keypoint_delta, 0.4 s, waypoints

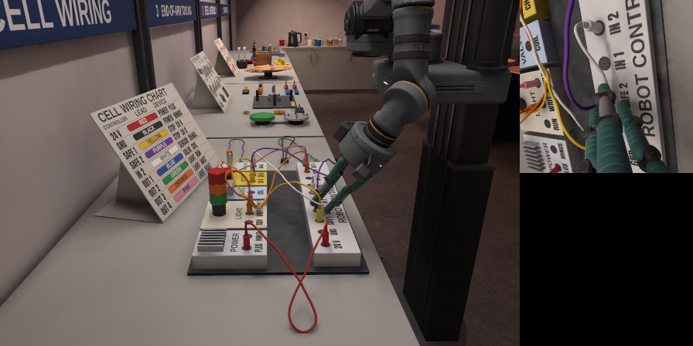R 134 405 834, -47 83 28, 80 28 53, 28. Base. Camera 475, -1 37 93, 100 2 0

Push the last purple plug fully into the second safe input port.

R500500500511504508489496493
